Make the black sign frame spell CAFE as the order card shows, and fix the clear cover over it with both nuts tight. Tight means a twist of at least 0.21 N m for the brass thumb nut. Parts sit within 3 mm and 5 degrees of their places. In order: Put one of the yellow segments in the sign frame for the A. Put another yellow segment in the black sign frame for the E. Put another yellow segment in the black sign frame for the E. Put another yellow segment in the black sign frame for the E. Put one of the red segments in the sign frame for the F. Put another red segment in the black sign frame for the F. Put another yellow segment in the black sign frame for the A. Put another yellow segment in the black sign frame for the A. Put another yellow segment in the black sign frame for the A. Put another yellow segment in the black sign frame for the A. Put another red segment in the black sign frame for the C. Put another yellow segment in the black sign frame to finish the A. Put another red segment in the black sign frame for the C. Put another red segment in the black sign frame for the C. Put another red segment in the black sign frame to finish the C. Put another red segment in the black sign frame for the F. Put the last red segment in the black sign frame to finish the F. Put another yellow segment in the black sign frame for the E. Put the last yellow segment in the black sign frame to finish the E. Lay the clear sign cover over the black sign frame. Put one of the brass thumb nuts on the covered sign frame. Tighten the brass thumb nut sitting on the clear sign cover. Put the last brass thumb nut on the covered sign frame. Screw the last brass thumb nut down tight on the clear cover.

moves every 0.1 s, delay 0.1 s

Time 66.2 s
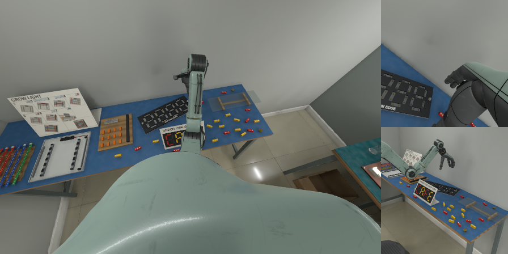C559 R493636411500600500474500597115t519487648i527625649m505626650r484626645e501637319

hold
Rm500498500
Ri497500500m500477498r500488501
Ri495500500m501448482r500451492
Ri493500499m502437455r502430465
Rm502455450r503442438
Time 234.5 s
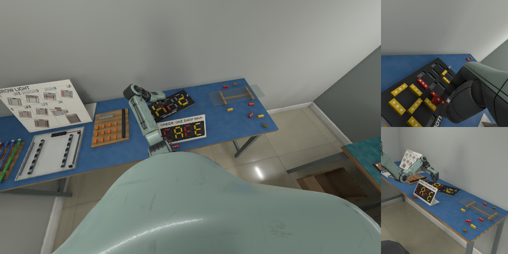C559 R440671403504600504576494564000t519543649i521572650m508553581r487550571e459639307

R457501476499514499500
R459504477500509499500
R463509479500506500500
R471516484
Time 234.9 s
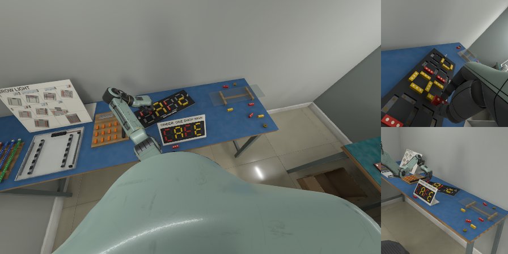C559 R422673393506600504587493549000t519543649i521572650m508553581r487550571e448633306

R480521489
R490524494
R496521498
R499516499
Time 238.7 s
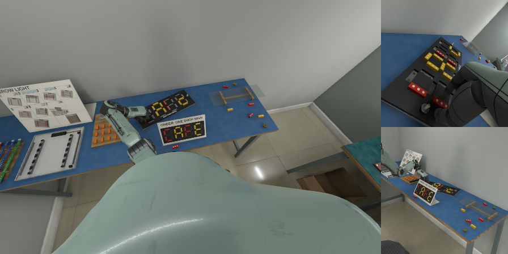C559 R414689388505600503587494549014t520533649i521577650m508553588r487548579e446633304

hold
R500494500t500501500m500499502
R500485500
R500477499499498500500
R501472499499496500500t500501500
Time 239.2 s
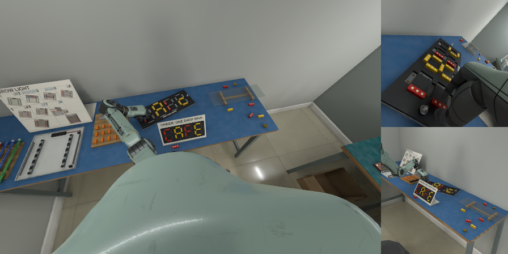C559 R414686388505600503587494549013t520533649i521577650m508552590r487548579e446633304

R502472498499491500500
R501473496499486500500
R502474494499484500500
R503475492499483500500
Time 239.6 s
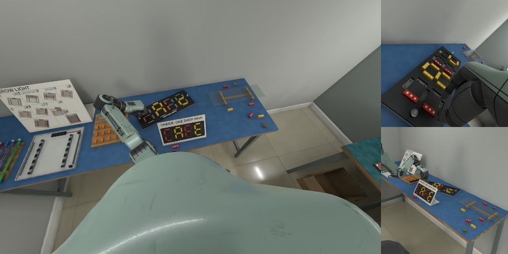C559 R415672387504600503577495563012t520534649i521577650m508552590r487548579e449637301

R504476489499483501500
R504478487499483501500
R506480485499484500500
R507481483499484500500
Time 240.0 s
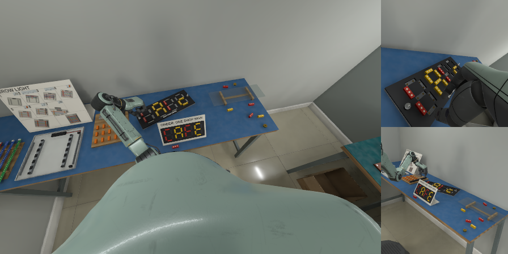C559 R416661381503600502558497581011t520534649i521577650m508552590r487548579e454643295

R507482482499483500500
R507483481499483500500
R508485480499484500500
R508486479499484500500
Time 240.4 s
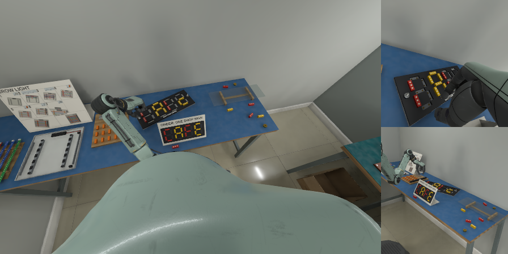C559 R419654374502600502538497592011t520534649i521577650m508552590r487548579e458647291

R508486480499484501500
R507486481498484501500
R506488482498485500500
R505489484499487500500
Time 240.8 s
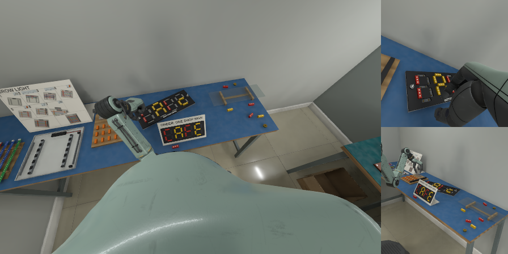C559 R423647364501600502511498599011t520534649i521577650m508552590r487548579e464651287

R505491487499490500500
R504492489499492500500
R503494492499493500500
R502495494499495500500
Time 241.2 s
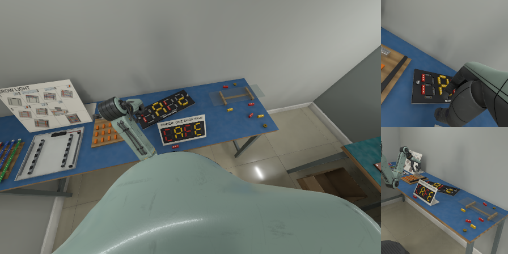C559 R425643359500600501496499600011t520534649i521578650m508552590r487548579e466652286

hold
R500499499
hold
hold
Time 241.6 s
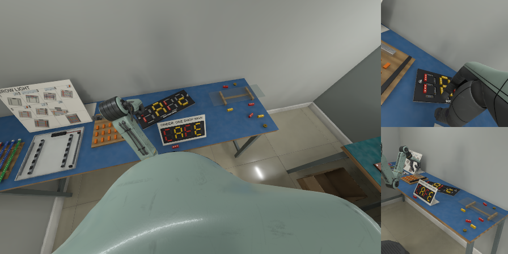C559 R425642357500600500492500600011t520534649i521578650m508552590r487548579e466652286

hold
B500500498
B500500493
B501500487
B501500481
